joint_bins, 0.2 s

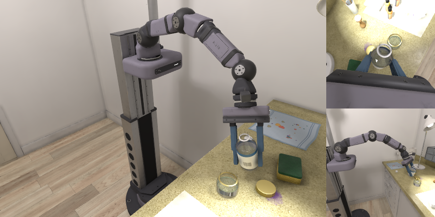R joints 10 65 55 -26 38 78, 713 -187 72, 35 -34 -87, -90 -37 -22, 57. Torso joints 930. Camera 913 -699 553, -65 58 -49, 69 72 -5

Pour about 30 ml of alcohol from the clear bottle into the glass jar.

136 142 96 177 137 96 94 128
